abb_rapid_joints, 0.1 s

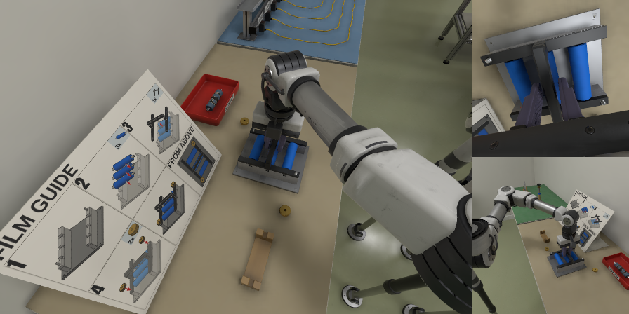R joints -69 103 91 123 80 82 -143, 639 45 76, 0 0 -100, -100 1 0, 23. Torso joints 602. Base. Camera 590 429 576, 22 -52 -82, -94 -33 -4
MoveAbsJ [-68.6,103.0,90.9,123.4,79.6,82.2,-143.3], vmax, fine, tool0;
g_MoveTo 23.1;
Set_torso [601.9];
Set_base [0.0,0.0,0.0];

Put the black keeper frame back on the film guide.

MoveAbsJ [-68.6,102.9,90.9,123.5,79.6,82.1,-143.3], vmax, fine, tool0;
g_MoveTo 40.3;
Set_base [0.0,0.1,0.0];
